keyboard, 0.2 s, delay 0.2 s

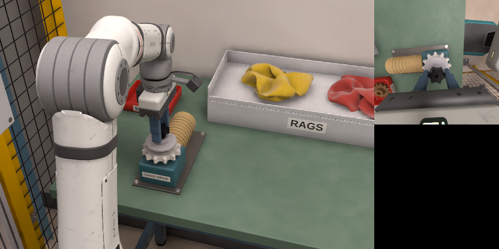R -71 624 826, 0 100 0, -30 0 -96, 40. Camera 1612, -1 59 81, 100 2 0

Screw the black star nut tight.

> e23 x10
